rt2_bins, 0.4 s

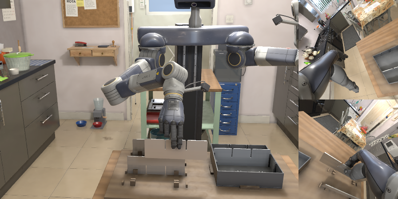R 642 -181 152, 8 -3 -100, 98 -19 9, 0, tips 15 39 124, 24 51 126, 6 52 125, -10 41 57, -22 41 52. L 581 260 349, 0 0 -100, -100 0 0, 96, tips 15 12 123, 21 -106 124, 4 -106 125, -13 -107 122, -28 -104 102. Camera 1533 -331 574, -95 7 -29, 8 100 -1

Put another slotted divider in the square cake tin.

0 121 202 128 125 129 130 255 128 128 128 128 128 128 128 128 128 128 129 127 128 128 128 128 128 128 128 128 128 0 128 128 128 128 128 128 128 128 128 128 128 128 128 128 128
